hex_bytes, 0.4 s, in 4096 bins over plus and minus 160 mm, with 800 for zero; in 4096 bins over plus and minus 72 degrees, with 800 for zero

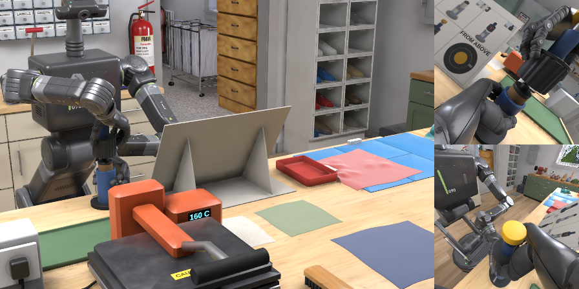R -326 498 1599, -40 87 30, 61 0 79, 57, tips 15 11 125, 21 83 126, 4 85 126, -12 79 122, -27 79 109. L -330 629 1595, -31 29 -90, -94 1 33, 44, tips 16 -19 124, 22 -76 125, 4 -79 125, -12 -80 122, -27 -76 109. Base. Camera 1539, 0 31 95, 100 0 0

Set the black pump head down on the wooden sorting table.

8C76517AA662805AC68E0800800800800800800800800800800800800800800800801806807800800800B337EF7FC7FF80080080080E7F881080E8027FB800800800800800800
